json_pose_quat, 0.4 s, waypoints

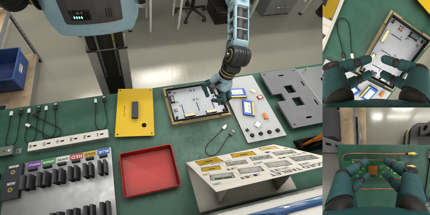R 223 -659 869, -31 0 -95, -1 100 0, 31, tips 19 -24 131, 19 24 131, -19 24 131, -19 -24 131. L 360 421 941, 11 -20 -97, -86 -51 0, 15, tips 19 16 109, 19 -15 109, -19 -16 109, -19 16 109. Base. Camera 760 80 1631, -49 15 -86, 21 98 5
{"right": {"position": [0.223, -0.659, 0.869], "rotation": [0.157, 0.006, -0.988, 0.000], "gripper": 0.031, "thumb": [0.019, -0.024, 0.131], "index": [0.019, 0.024, 0.131], "middle": [-0.019, 0.024, 0.131], "ring": [-0.019, -0.024, 0.131]}, "left": {"position": [0.360, 0.421, 0.941], "rotation": [0.060, 0.862, -0.493, 0.101], "gripper": 0.015, "thumb": [0.019, 0.016, 0.109], "index": [0.019, -0.015, 0.109], "middle": [-0.019, -0.016, 0.109], "ring": [-0.019, 0.016, 0.109]}, "base": [0.000, 0.000, 0.000]}

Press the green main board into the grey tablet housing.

{"right": {"position": [0.219, -0.667, 0.848], "rotation": [0.157, 0.000, -0.988, 0.000], "gripper": 0.032}, "left": {"position": [0.360, 0.420, 0.941]}}
